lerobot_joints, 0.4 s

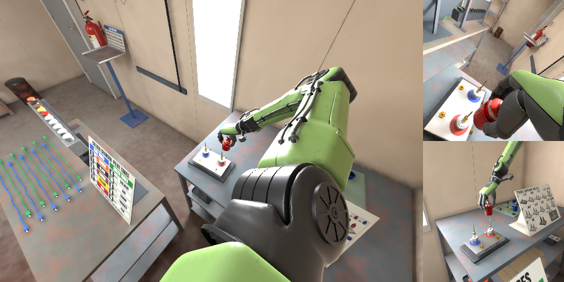R joints -53 90 88 3 89, 364 -531 1042, 0 0 -100, 100 3 0, 37, tips 14 21 124, 23 72 125, 6 73 126, -10 43 56. Torso joints 942. Base. Head -52 50. Camera 98 -62 1692, 39 -51 -77, -79 -61 0
{"j1.pos": -52.9, "j2.pos": 90.3, "j3.pos": 88.1, "j4.pos": 2.8, "j5.pos": 89.1, "grip.pos": 38, "thumb_x.pos": 13.5, "thumb_y.pos": 20.6, "thumb_z.pos": 124.1, "index_x.pos": 23.3, "index_y.pos": 72.2, "index_z.pos": 125.0, "middle_x.pos": 6.2, "middle_y.pos": 72.7, "middle_z.pos": 125.6, "ring_x.pos": -9.8, "ring_y.pos": 42.7, "ring_z.pos": 55.6, "t1.pos": 941.6, "forward.pos": 0.0, "left.pos": 0.0, "turn_left.pos": 0.0, "pan.pos": -52.1, "tilt.pos": 50.0}

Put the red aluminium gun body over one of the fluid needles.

{"j1.pos": -52.9, "j2.pos": 91.7, "j3.pos": 92.0, "j4.pos": 0.5, "j5.pos": 88.5, "grip.pos": 23, "thumb_x.pos": 14.6, "thumb_y.pos": 34.5, "thumb_z.pos": 121.2, "index_x.pos": 22.2, "index_y.pos": 64.5, "index_z.pos": 123.3, "middle_x.pos": 6.3, "middle_y.pos": 66.4, "middle_z.pos": 124.0, "ring_x.pos": -9.8, "ring_y.pos": 42.7, "ring_z.pos": 55.5, "t1.pos": 941.5, "forward.pos": -0.1, "left.pos": 0.0, "turn_left.pos": 0.0, "pan.pos": -52.1, "tilt.pos": 50.0}
